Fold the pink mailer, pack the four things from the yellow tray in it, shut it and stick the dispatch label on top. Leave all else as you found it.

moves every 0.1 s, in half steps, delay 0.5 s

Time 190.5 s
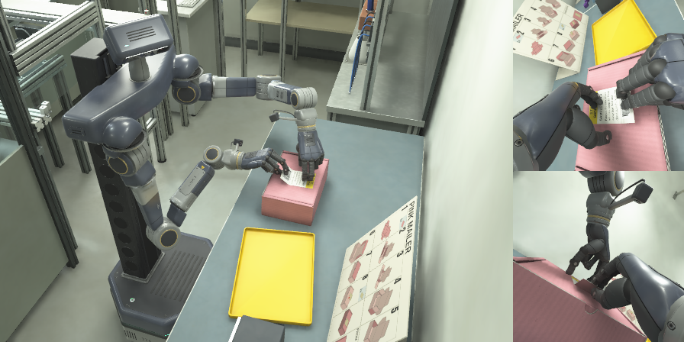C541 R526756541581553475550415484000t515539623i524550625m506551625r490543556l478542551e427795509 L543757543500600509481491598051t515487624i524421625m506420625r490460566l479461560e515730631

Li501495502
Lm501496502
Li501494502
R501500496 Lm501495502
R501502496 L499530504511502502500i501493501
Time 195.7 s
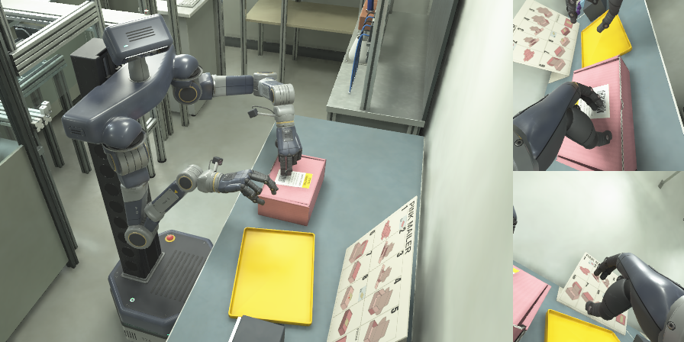C541 R510742495580553473550415483052t515514624i524580626m506580625r490540566l479539560e408799514 L528758548501600509484491598048t515487624i524423625m507424625r490460566l479461560e513732640

L489508476i500495501m499493501e502498483
L454508494m500492501e498508509
L434510508m500494501e496508521
L428510518e495508526
L427512520e495512524
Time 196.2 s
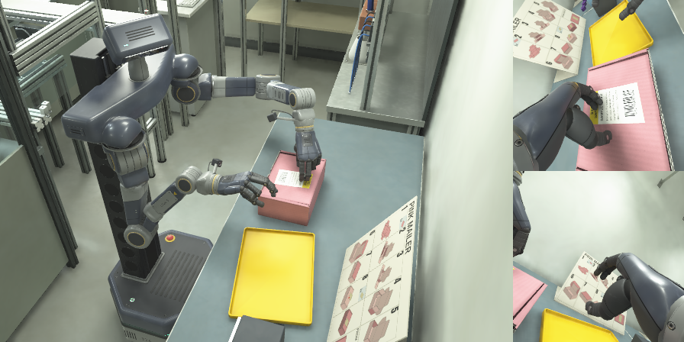C541 R511742495580553473550415483052t515514624i524580626m506580625r490540566l479539560e408798515 L541757541500600509484491598050t515487624i524421625m507423625r490460566l479461560e515730632

L434512518i501501500m501500501e495508524
L458510513i501502500
Li501503500m501501501
Li501503500m501502501
Li500504499
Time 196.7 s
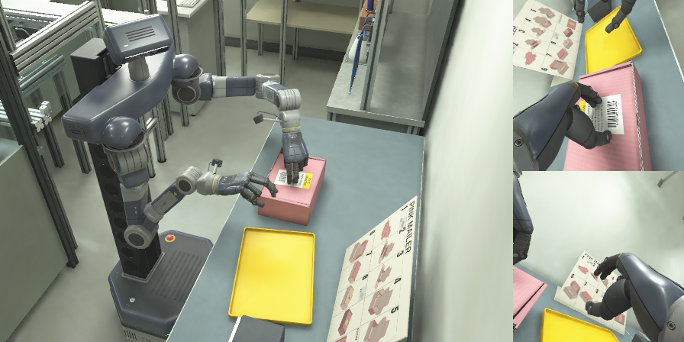C541 R511742495580553473550415483052t515514624i524580626m506580625r490540566l479539560e408798515 L528757541501600508483492598056t515487624i523416626m506416625r490460566l479461560e514730634

Lm501503500
hold
R497498503 Lm501503500
R495498505 Li500499501m501503501
hold
Lm501503501
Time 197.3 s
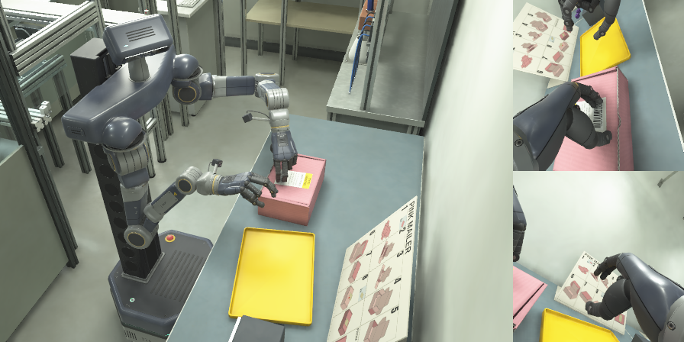C541 R511743494580553473550415483052t515514624i524580626m506580625r490540566l479539560e408798515 L522758543501600508483492598054t515487624i524420625m506417626r490460566l479461560e514731637

Li500499500
hold
L499504504
L501476514m500501501
L506444529m499501501
L516444554m499499500
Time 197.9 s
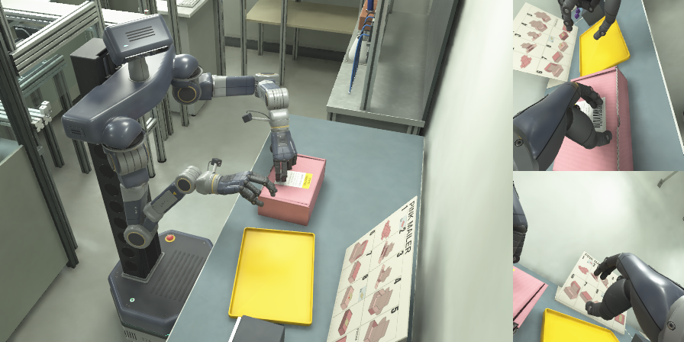C541 R510742495580553473550415483052t515514624i524580626m506580625r490540566l479539560e407799515 L522758543501600508483492598052t515487624i524420625m507420625r490460566l479461560e514731637

L525466577m499499499e485492554
L529478588e479500564
Re499500496 L530480590e476504560
L529482588e475506556
L529482588e476506548
L531480587e475506544
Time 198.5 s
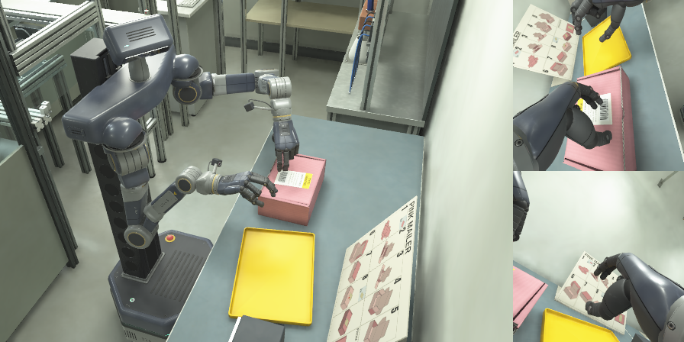C541 R510742495580553473550415483052t515514624i524580626m506580625r490540566l479539560e408799515 L524749549501600510483490598052t515487624i524420625m506421626r490460566l479461560e513728640

Re498500502 L529482588e474500542
L529484588e474500540
L528482584e477498534
R498498498 L517488552e486498519
L504494518e497496505
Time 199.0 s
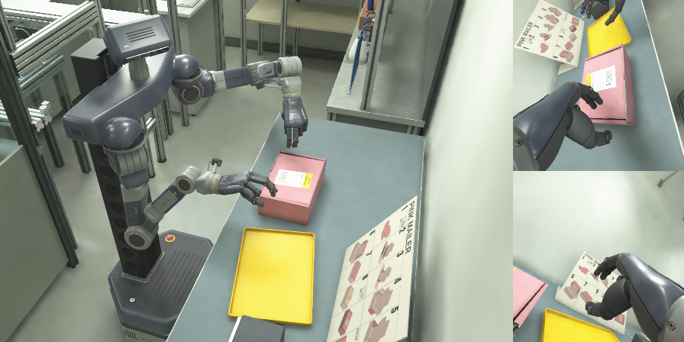C541 R510742495580553473550415483052t515514624i524580626m506580625r490540566l479539560e408799514 L533744574500600510484490598052t515487624i524420625m506420625r490460566l479461560e507729657

hold
L497500497
hold
hold
hold
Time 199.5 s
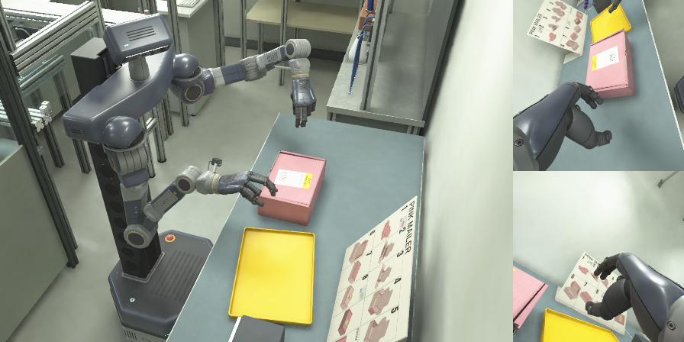C541 R510742495580553473550415483052t515514624i524580626m506580625r490540566l479539560e407798515 L541740595500600509484491598052t515487624i524420625m506420625r490460566l479461560e500729667

hold
hold
hold
hold
hold
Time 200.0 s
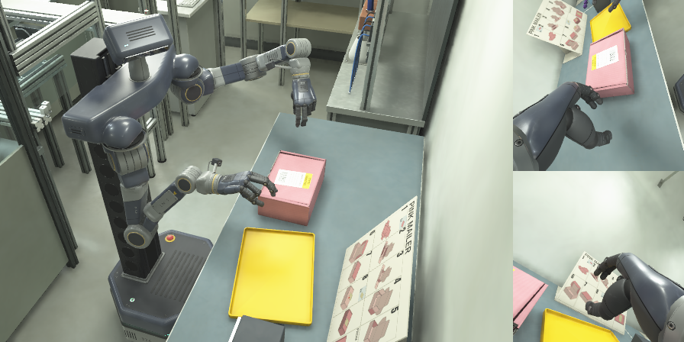C541 R510742495580553473550415483052t515514624i524580626m506580625r490540566l479539560e407798515 L541740595500599510484490598052t515487624i524420625m506420625r490460566l479461560e500729667

hold
hold
hold
hold
hold
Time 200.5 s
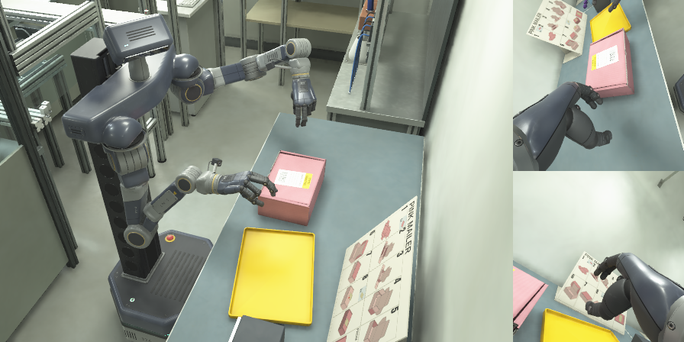C541 R510742495580553473550415483052t515514624i524580626m506580625r490540566l479539560e407798515 L541740595500599510484490598052t515487624i524420625m506420625r490460566l479461560e500729666

done
